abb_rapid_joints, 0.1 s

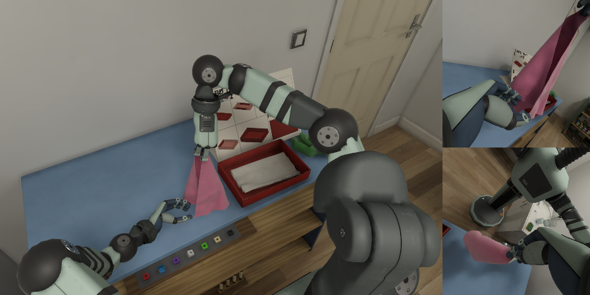R joints 139 1 36 54 -37 -98 -99, 496 -19 380, 38 5 -92, -88 32 -35, 0, tips 8 46 101, 17 36 103, 4 59 105, -11 46 102. L joints 120 27 4 109 -61 -4 -2, 475 57 170, -26 -93 -27, -96 27 0, 26, tips 13 -21 104, 18 -59 105, 3 -60 105, -10 -61 102. Torso joints 767. Base. Camera 8 190 911, 63 -33 -71, -46 -89 0
T_ROB_R: MoveAbsJ [139.5,1.1,36.0,53.9,-36.6,-98.5,-98.8], vmax, fine, tool0;
T_ROB_R: g_MoveTo 0.0;
T_ROB_R: Set_thumb [8.3,46.5,101.3];
T_ROB_R: Set_index [17.0,36.1,103.3];
T_ROB_R: Set_middle [3.7,59.3,104.9];
T_ROB_R: Set_ring [-10.6,45.7,102.3];
T_ROB_L: MoveAbsJ [120.5,26.9,3.6,109.3,-61.2,-3.7,-2.1], vmax, fine, tool0;
T_ROB_L: g_MoveTo 26.3;
T_ROB_L: Set_thumb [12.6,-20.7,104.4];
T_ROB_L: Set_index [17.5,-59.1,105.4];
T_ROB_L: Set_middle [3.4,-60.2,105.2];
T_ROB_L: Set_ring [-10.5,-60.7,102.5];
Set_torso [767.3];
Set_base [0.0,0.0,0.0];

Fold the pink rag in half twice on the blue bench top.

T_ROB_R: Set_thumb [13.2,47.4,101.4];
T_ROB_R: Set_index [17.5,35.7,103.5];
T_ROB_R: Set_middle [3.7,59.2,104.9];
T_ROB_L: MoveAbsJ [119.7,25.8,4.6,110.4,-60.8,-1.7,-3.1], vmax, fine, tool0;
T_ROB_L: g_MoveTo 27.9;
T_ROB_L: Set_thumb [12.7,-19.0,104.4];
T_ROB_L: Set_index [18.4,-59.5,105.4];
T_ROB_L: Set_middle [3.3,-60.2,105.2];
T_ROB_L: Set_ring [-10.5,-61.5,102.5];
Set_base [-0.2,0.1,0.0];
